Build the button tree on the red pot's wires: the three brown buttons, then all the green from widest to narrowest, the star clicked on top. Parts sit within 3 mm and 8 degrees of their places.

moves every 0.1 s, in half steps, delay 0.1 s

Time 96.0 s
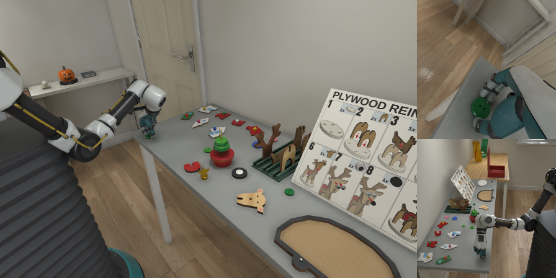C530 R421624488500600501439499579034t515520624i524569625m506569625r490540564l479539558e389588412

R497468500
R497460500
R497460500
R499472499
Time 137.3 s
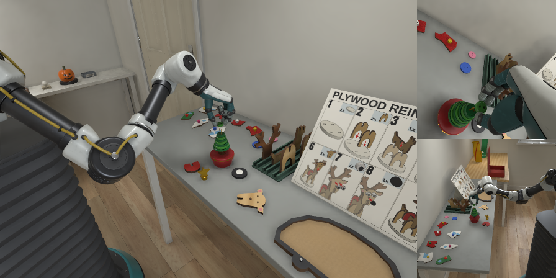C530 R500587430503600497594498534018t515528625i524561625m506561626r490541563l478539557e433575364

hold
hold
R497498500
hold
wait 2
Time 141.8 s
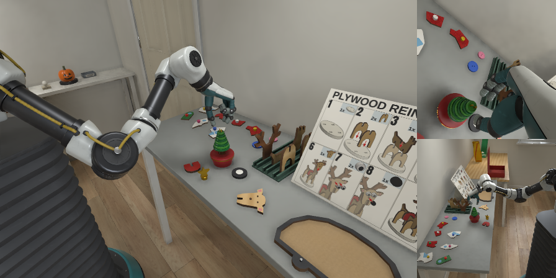C530 R499585429499599488585507552032t515523625i524570625m506570626r490540566l479539559e436571365

R494490495495482506500
R494492495495480506500
R494494492493478505500
R493494493493478505500
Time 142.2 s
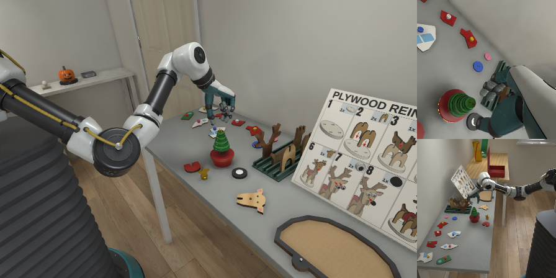C530 R499584428497599484578513561032t515523625i524570625m506570626r490540566l479539559e439568363

R492494491495478506500
R491494489495474506500
R489496488495470506500
R485498487493468507500
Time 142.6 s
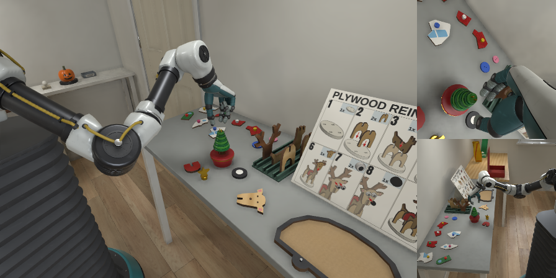C530 R498584426496598479567518572032t515523625i524570625m506570626r490540566l479539559e441565360

R484498485495466509500
R482500484494462510500
R482502481495460509500
R480506480496460510500
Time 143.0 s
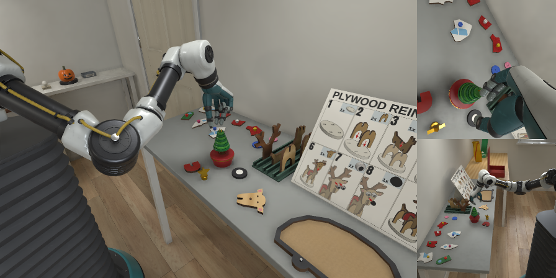C530 R495584423497596474547524585032t515523625i524570625m506570626r490540566l479539559e443560355

R480508480499462510500
R480512480499462510500
R479518479499462510500
R478522480502460510500
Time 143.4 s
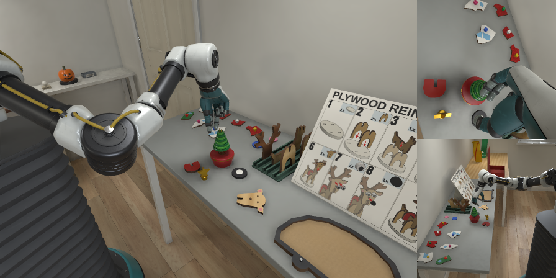C530 R492586419498596471522529593032t515523625i524570625m506570626r490540566l479539559e444554349

R479528479505460512500
R479534476506462511500
R479538473509462511500
R477538474512462511500
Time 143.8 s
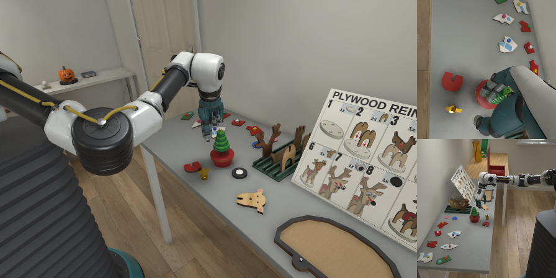C530 R488592415498596473494527596032t515523625i524570625m506570626r490540566l479539559e445549343

R480538474515464510500
R480540477517466508500
R483542480522468506500
R488542484524470503500
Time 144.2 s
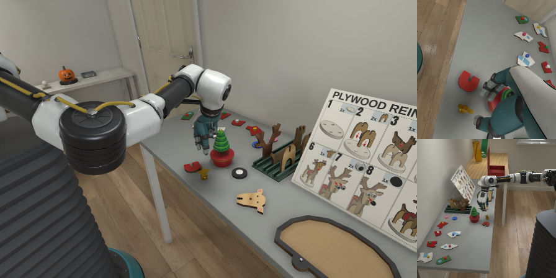C530 R485600411498598481469517594032t515523625i524570625m506570626r490540566l479539559e445544337

R494540489525474499500
R495532493521480497500
R497522497515486498500
R497510500
